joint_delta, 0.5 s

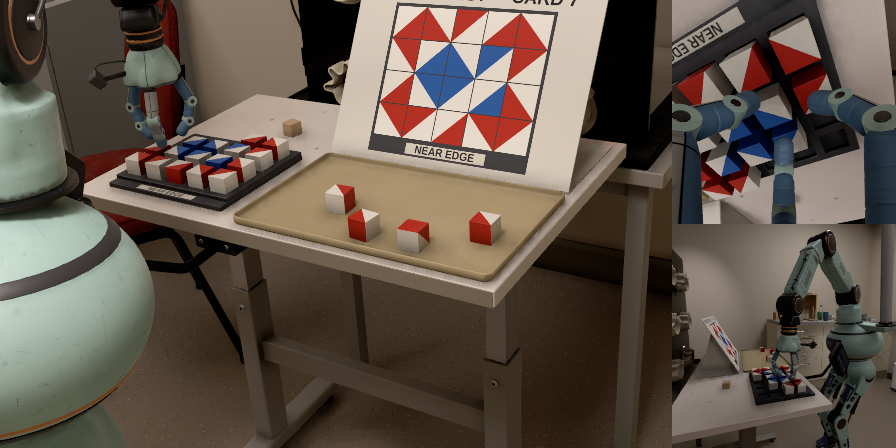R joints -30 49 90 -7 34 1, 462 279 794, 1 0 -100, 83 56 1, 44, tips 0 -30 146, 26 15 146, -26 15 147. Torso joints 281. Base. Camera -538 -780 1312, 72 52 -45, 55 -83 -9

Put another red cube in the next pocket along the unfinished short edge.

R604428646515426825501t500499500i501501500m500500500 B500500500
